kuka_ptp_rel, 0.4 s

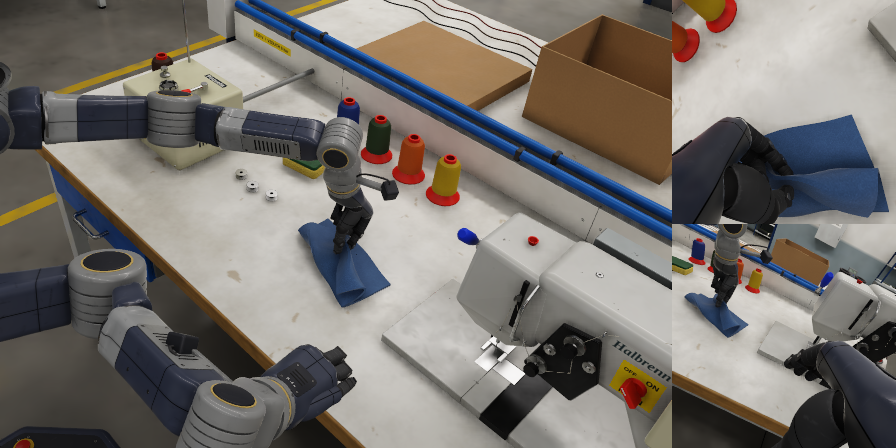R joints -21 81 71 73 -22 -114 -71, 589 -162 1041, -4 32 -95, 69 69 21, 96, tips 15 -12 123, 21 106 124, 4 106 125, -13 107 122, -28 104 102. L joints 21 79 -69 36 57 -88 64, 659 249 902, -27 -34 -90, -56 -71 43, 0, tips 10 -40 122, 17 -58 124, 7 -43 65, -10 -42 58, -22 -41 53. Torso joints 561. Camera 607 -636 1745, 3 75 -66, 100 1 6

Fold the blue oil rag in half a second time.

L: GRIP(33.3)
L: SET_thumb({thumb_x 0.3, thumb_y 15.9, thumb_z 0.7})
L: SET_index({index_x -0.7, index_y -14.2, index_z 1.0})
L: SET_middle({middle_x -1.0, middle_y 0.1, middle_z 6.5})
L: SET_ring({ring_x 0.1, ring_y 0.3, ring_z 2.6})
L: SET_little({little_x 0.0, little_y 0.8, little_z 2.5})
